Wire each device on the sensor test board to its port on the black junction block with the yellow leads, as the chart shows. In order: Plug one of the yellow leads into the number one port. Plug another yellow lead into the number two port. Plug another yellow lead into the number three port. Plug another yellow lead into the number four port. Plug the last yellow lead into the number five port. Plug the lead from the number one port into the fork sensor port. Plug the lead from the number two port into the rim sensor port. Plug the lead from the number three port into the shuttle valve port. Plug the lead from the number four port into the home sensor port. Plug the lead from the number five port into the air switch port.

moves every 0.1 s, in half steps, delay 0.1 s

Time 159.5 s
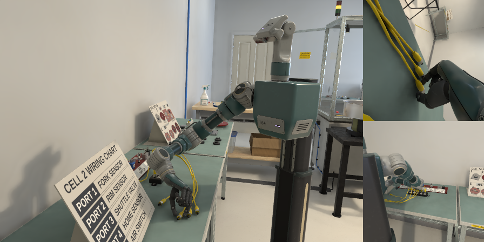C511 R506637495493582443597493478009t515530624i515565626m506544574r490540566l478539559e517593599

Rt500504500i501495500
Ri501494500
Rt500504500i500499500
Rt500499500i500498499
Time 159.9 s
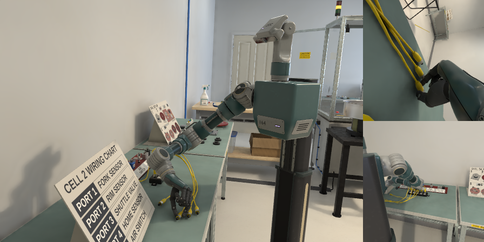C511 R506637495493582443597493478004t515533624i516561626m506544574r490540566l478539559e517593599

Rt501513496i502484494m500500499r500500499l501500499
Rt503526488i505470486m500500497r500500497l501500497
Rt505537481i508464480
Rm500500497r500500497
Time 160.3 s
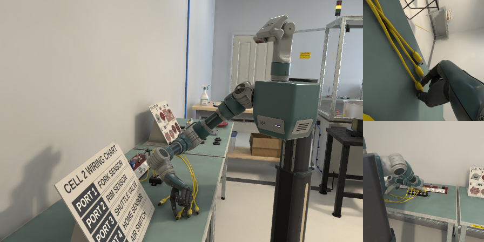C511 R506637495493582443597493477001t515535624i516558625m506544572r491540564l479539557e517593599

Ri507465480m500500497r500500497l500500498
Rm500500497l500500498
Rm500500497r499500497l500501498
Rt505532484i507468482m500500497r499500497l501501498
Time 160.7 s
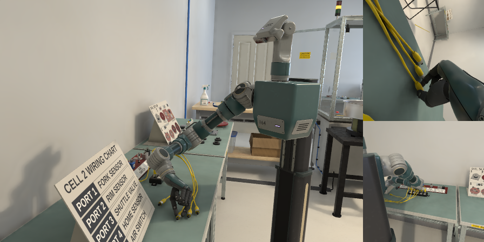C511 R506636495493582443597493478000t515536624i516558625m506544569r491540560l479540555e517593599

Rt503525489i505475488m500500497l500501498
Rt502517494i503482493m500500497r500501497l500501498
Rt502516495i503483494m500500497l500500498
Rt502516494m500500497l500501498
R503496499m500501498r500502499
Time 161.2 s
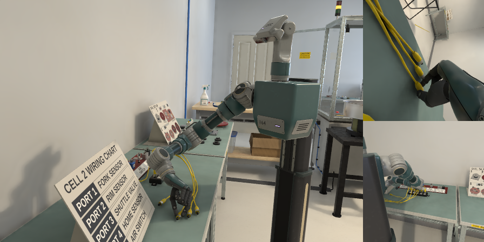C511 R506637495493582443597493478001t515535624i516558625m506544565r490541557l478541552e517593599

R503490499
R503482502
R504474505
R505468508
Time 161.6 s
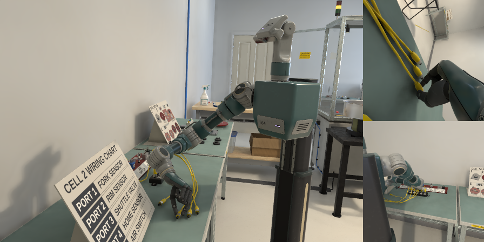C511 R506635495493582443597493477002t515534624i516558625m506545563r490542556l478542551e516593600

R506468509
R506480506
hold
hold
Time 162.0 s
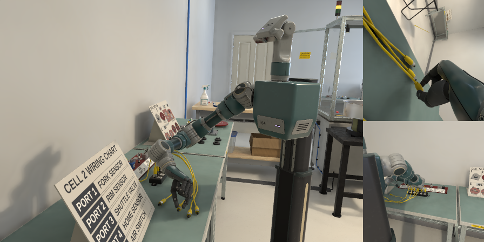C511 R506629497492582443597493477002t515534624i516558625m506545563r490542556l478542551e515591602

hold
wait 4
R502482504506512499500
R500462514511524498500
R494438539518536495500
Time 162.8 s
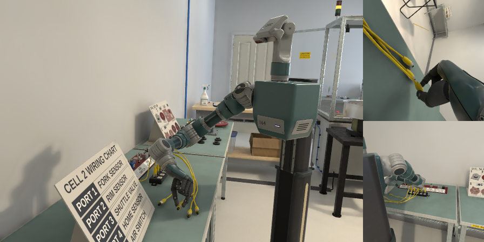C511 R506627498490583445596493472002t515534624i516558625m506545563r490542556l478542551e515590603

R487424565521546492500
R478424590521546490500e495432589
R475432607518540490500t503519493i503482493
R472440615515534491500t504523491i504479491
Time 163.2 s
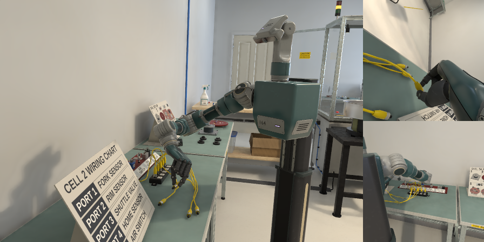C511 R502613514481591462582494443002t515534624i516558625m506545563r490542556l478542551e514580617

R474444616513530491500t504527488i504475488
R471446617511530490500t505530486i506472486
R469446615512530489500t505533483i507469483
R469446615512530489500t505536481i506465480
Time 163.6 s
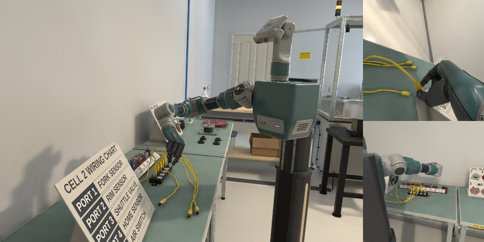C511 R495601539480595475566495425001t516535624i516557625m506545563r490542556l478542551e519561638

R469446615512530489500
R467448619510534488500t503528485i506471482
R463452618510540485500e558356525
R465468596510538485500t499497503i499502502m500498511r500498510l501497509e543410511
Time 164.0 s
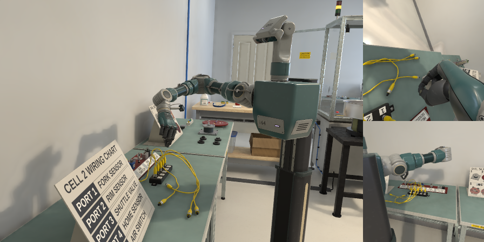C511 R488590565484598487546496411000t515543621i517551623m506545563r490542556l478542551e530530652

R481486549506522490500t500498503e520470506
Rt500500503i500500502e501492498
Rt501503500i501495499
Rt502519492i503480491m500500499r500500499l500501499
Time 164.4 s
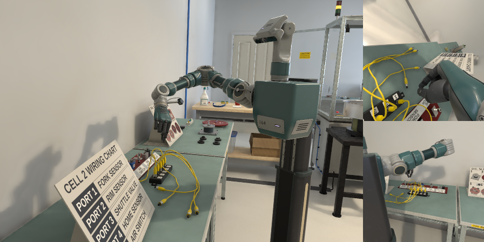C511 R484588575489599492533496406000t515540624i516554626m506543573r490540565l479539559e536518653

Rt504531484i506469483m500500497r500500497l501500497
Rt502522491i503478490l501501497
Rt502512495i500488495m500500497r500500497l501501497e501508503
Rt502502499i500497499m500500497r500500497l500500497e501518506
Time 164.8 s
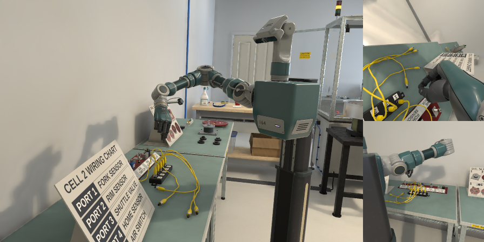C511 R485588575489599493533497406000t513543624i517551625m506543571r490540563l479540557e536518653

R503498499t502501499i501498499m500500497l500500498e501522506
Rm500500497r500500497l500500498e501526506
Rm500501498r500501498l500501499e503524507
R502502497499502502500t501502499r500501499
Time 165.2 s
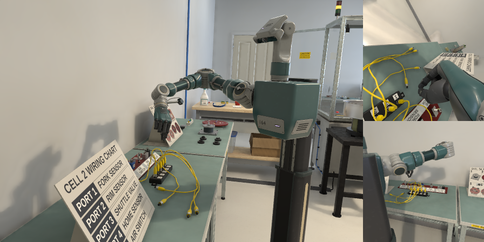C511 R484588575489599493533497406000t514541624i518552625m506543567r490540560l479540554e536522654

R505512489497512508500t501497500i500503501m500500502r500500501l500500501
R506522480498522515500t501490500i499511501m500500505r500499504l500499504
R506530475499530523500t501486500i499516500m500500506l500499503
R504534472499534528500i498513500m500500505
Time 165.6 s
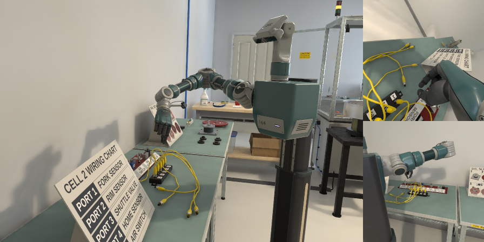C511 R484591572481598493523497403000t514535624i517558626m506544570r491540562l479540556e538521655

R505536470499536528500i498507500m500500503r500500502l500500502
R506530473499530523500r500500502
R507522474498520518500t500500501i499500500e484478485
R508518477499514513500r500500502l500500501
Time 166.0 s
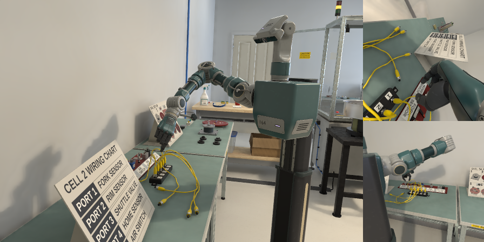C511 R484598567463593499501500400014t515526624i515568626m506544574r491540564l478539558e538514653

R507518481500514512500
R506518483502516511500
R505518484502516511500l501500501
R504518483501516513500
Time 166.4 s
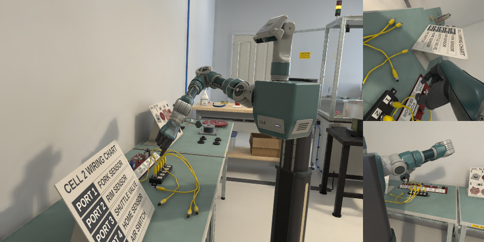C511 R485602563456590504490499401014t515527624i515568626m506544574r491540566l478539559e535520653

R504518483501516513500
R502528478504520517500
R502554463509528523500
R500576448512538529500
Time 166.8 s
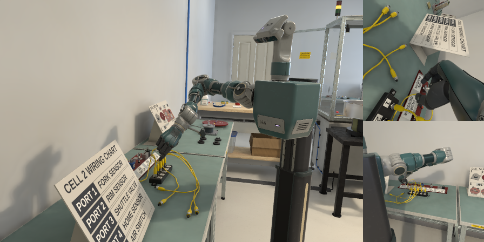C511 R484607560448584512476499403014t515527625i515568626m506544574r491540566l479539560e531531653

R502586449511538528500
R503592462509530523500
R506584480509520515500
R507566493508512510500
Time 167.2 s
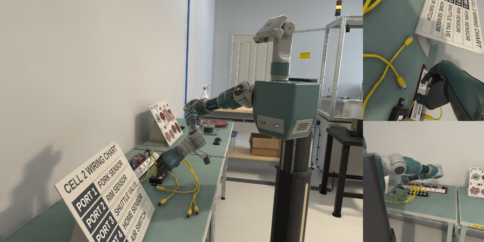C511 R484625551440573531454499411014t515527625i515568626m506544574r491540566l479539560e522564639

R503540499
hold
hold
hold
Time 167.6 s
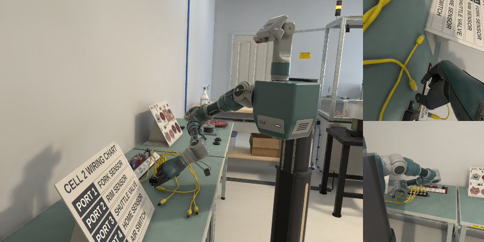C511 R484632551439571535451500413014t515527625i515568626m506544574r491540566l479539560e523573635

hold
R504500498
R505502496
R503506495
R502508497
R502510497
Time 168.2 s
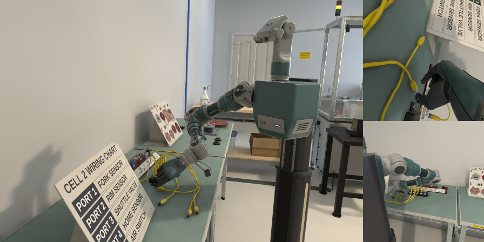C511 R484632550439571535451500413014t515527625i515568626m506544574r491540566l479539560e523574634

R504510498
R503510499
R503510499
R503510499
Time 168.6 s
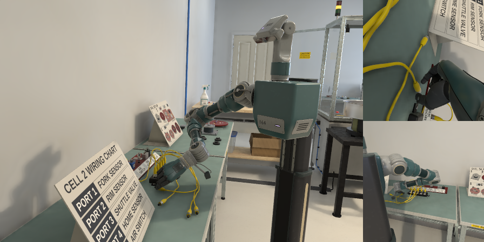C511 R484635550439571535451500413014t515527625i515568626m506544574r491540566l479539560e523575634

R503510499
R503510499
R503508499
R503498499
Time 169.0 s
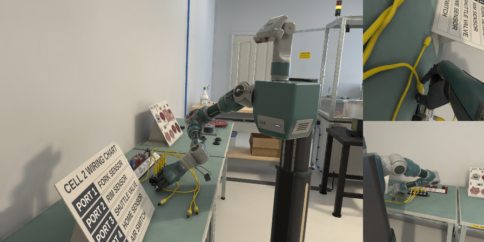C511 R484637550439571535451500413014t515527625i515567626m506544574r491540566l479539560e524577633

hold
Ri500499499
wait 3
Rt500502500i500501501
Rt500505500i500497501
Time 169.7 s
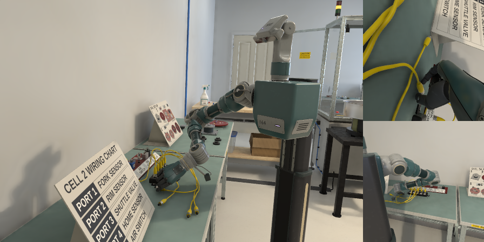C511 R484637550439571535451500413013t515527625i515566625m506544574r491540566l479539560e524577634

Rt500505500
Rt500505500i500494500
Rt500505500i501493500
Rt500505500i501493500
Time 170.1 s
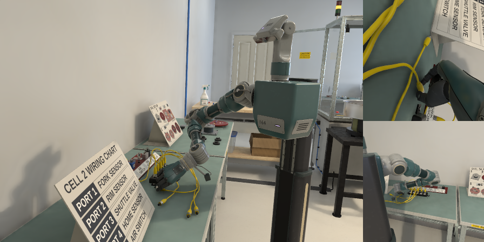C511 R484637550439571535451500413006t515533625i515562626m506544574r491540566l479539560e524576634

Rt500503500
Rt501511496i502487495m500500499r500500499l500500499
Rt503525490i505474488m500500497r500500497l500500497
Rt503527488i505472487
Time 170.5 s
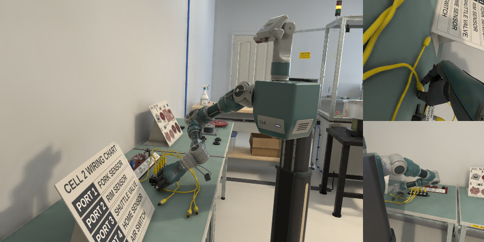C511 R484637550439571535451500413002t515534625i516559626m506544574r491540566l479539559e524576634

Rt502519493i503482493m500500497r500500497l501500497
Rt502518493m500500497r500500497l501500498
Rm500500497l500500498
Rm500500497r499500497l500500498
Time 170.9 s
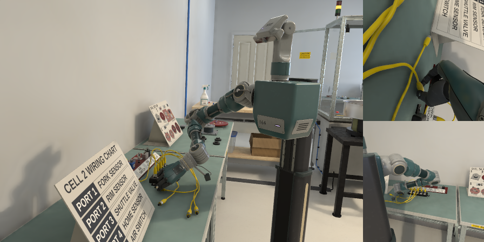C511 R484637550439571535451500413002t515535624i516558626m507544569r491540561l479540555e524576634

hold
Rm500500497r500500497l500501498
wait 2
Rm500500497r500501499l500501498
R503496499
R503492499
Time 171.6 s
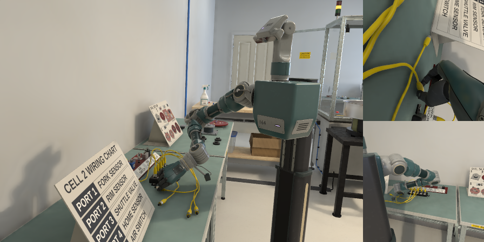C511 R484637550439571535451500413002t515535624i516558626m507544565r491540558l479541552e524576634

R503484499m500501499r499501499l500501499
R507476497
R509470494
R512468493r500502499
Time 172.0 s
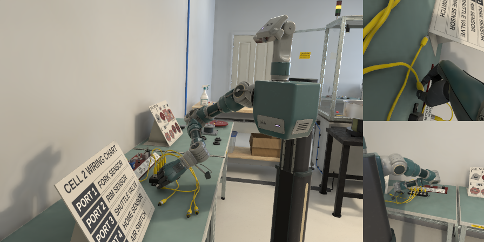C511 R485634550439571535451500413002t515535624i516558626m507545563r490541557l478542551e523575634

R509476496
hold
R503498499
hold
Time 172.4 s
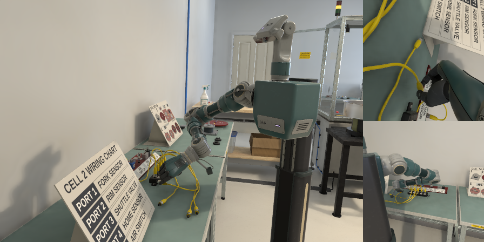C511 R486629549439571535451500413002t515535624i516558626m507545563r490543556l478542551e523575634

hold
R502484504497506498500
R501464510494512491500
R498436525489518484500
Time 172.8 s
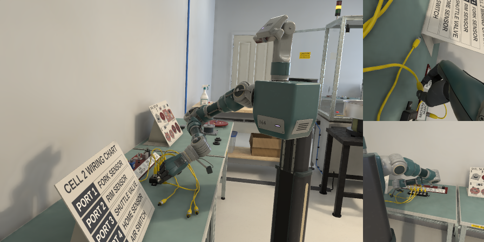C511 R486627550441572536448500414002t515535624i516558626m507545563r490543556l478542551e523574634

R498410541485524479500
R498392556482528477500t503519493i503481492
R500386564480530475500t504521492i504480491
R498390574477532476500t504524490i505476489
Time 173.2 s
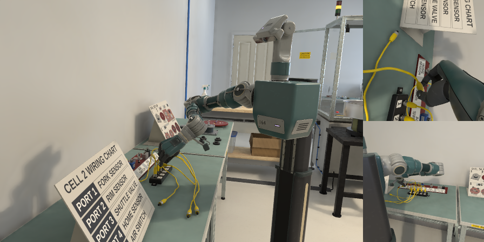C511 R486609559459584535434500425002t515535624i516558626m507545563r490543556l478542551e522559642

R492396583475534477500t504528488i505473487
R479414596472536477500t504532485i505469484e599316553
R465434608466540476500t505535482i507466481e617338536
R449462617462542478500t505537480i507464479
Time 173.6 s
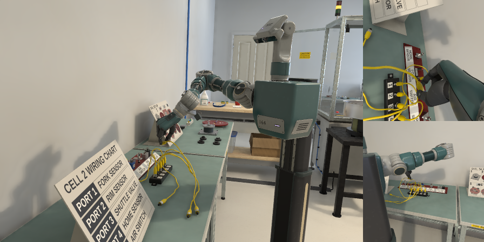C511 R484592575479594528420500440002t515535624i516558625m507545563r490543556l478542551e535524654

R440486621460542481500t505533483i506467482
R440506623459542483500t504528487i505471486
R447514625458542488500t503523490i504476489m500500499
R469520627458542492500t503517494i503482493
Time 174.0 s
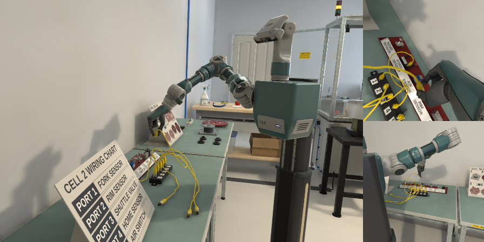C511 R472589602501600499404500471001t515536624i516558626m507545563r490543556l478542551e553505657

R496528630457544494500i503481492
R515534628459542498500t503518493
R529540623464536501500t503518494i502482493
R535542620467532503500m500500501
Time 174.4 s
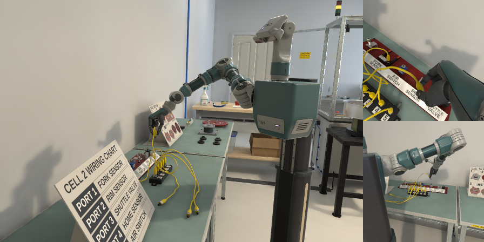C511 R470595629499595468400499500002t516535624i517558626m507545562r490543556l478542551e564508660

R539546617470530502500
R519544604468530506500
R491538585464534508500
R452520534467530507500
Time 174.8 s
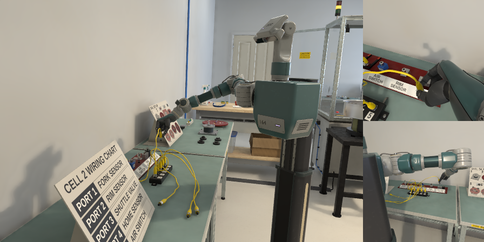C511 R475604652486584448403499523002t516535624i517559626m507545563r490543556l478542551e581529666

R424498471477522507500t503520493i502480492
R413496432484516506500t504524491i503477490
R425510428486516508500t504520493i502480492
R450526452486516508500t504523490i504477490
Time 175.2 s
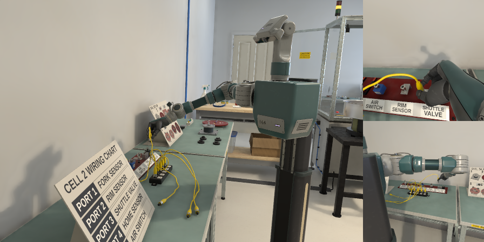C511 R459605646474573437408500538002t516535624i516558626m507545563r490543556l478542551e573538666

R479538477486516508500t504527488i505474488
R497532493490512505500t504530486i505470485
Rt503522491i504477490m500500499
R502500497t502517494i503482493
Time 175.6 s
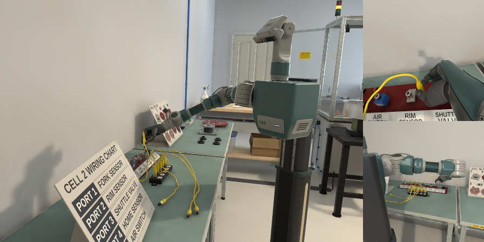C511 R454611642465566434412500547001t516535624i516559626m507545563r490543556l478542551e569545666

R502500497
hold
hold
hold
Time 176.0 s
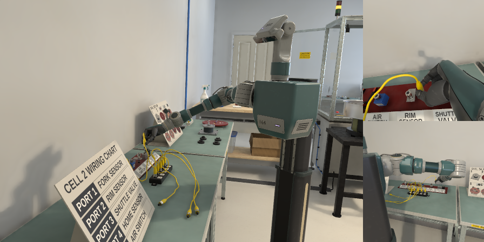C511 R454611642465566434412500547002t516535624i516559626m507545562r490543556l478542551e569546666

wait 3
R497498486
R489496472502498501500
R482496458505498503500
R478498453
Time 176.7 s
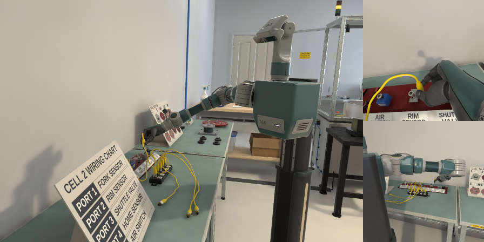C511 R453611638465566434411499546002t516535624i516559626m507545562r490543556l478542551e567545665

R482502458503500502500
R487504468
R492508479502500501500
R495510485
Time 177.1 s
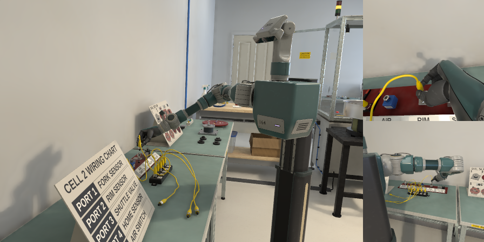C511 R449612631464567435411496546002t516535624i516559626m507545562r490543556l478542551e560542665

R498508492t501518493m500500501
R502508497
R503508499
R503508499
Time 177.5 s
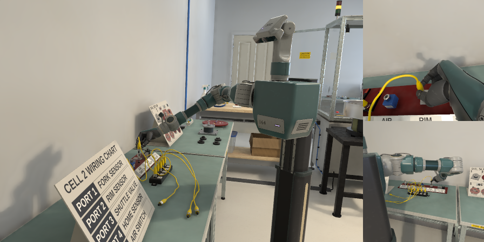C511 R448615630464567436411496546002t516535624i516559626m507545563r490543556l478542551e559543664

R501506498
R501506498
Rt501521492i504478491
Rt502525490i505475489
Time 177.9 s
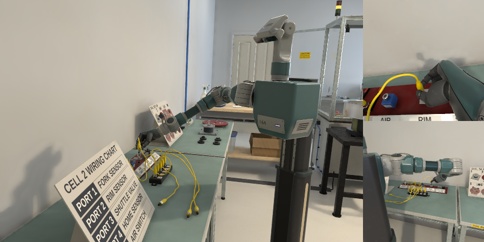C511 R448616630463567436411496546002t516535624i516559626m507545563r490543556l478542551e559545664

R502502497t502528487i506471486
Rt502532485i506468483
Rt503536481i508464479
R502506497
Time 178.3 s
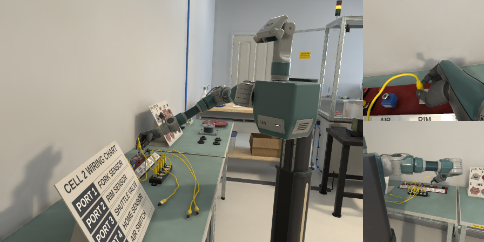C511 R448616630463567436411496546001t517536624i516558626m507545563r490543556l478542551e559545664

R503510495
R505514496
R505516496
R505518496
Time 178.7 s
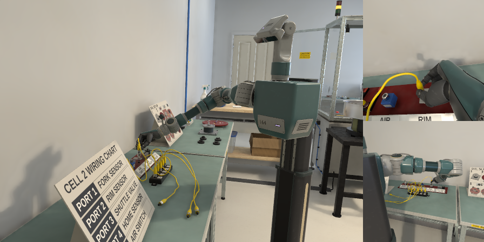C511 R449617630463567436411496546001t517536624i516559626m507545563r490543556l478542551e559547664

R506522494
R506524494
R503522495
hold
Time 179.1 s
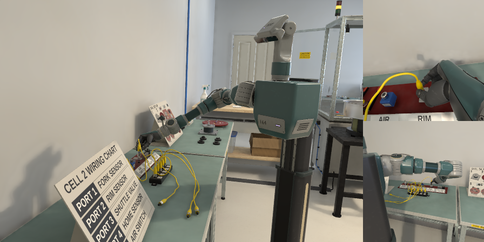C511 R449618630462567436412495546001t517536623i516559626m507545563r490543556l478542551e560549664

hold
R503510495
R502502497
R502502497
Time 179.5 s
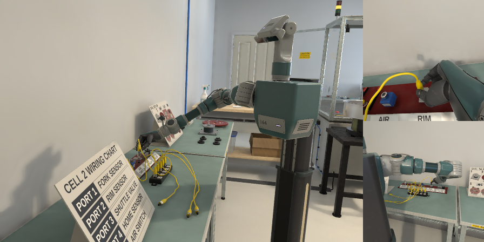C511 R449618630463567436411495546001t517536624i516559626m507545563r490543556l478542551e560549664

hold
hold
R503502495t502519493i504480492
R503498495t501500500i500499500
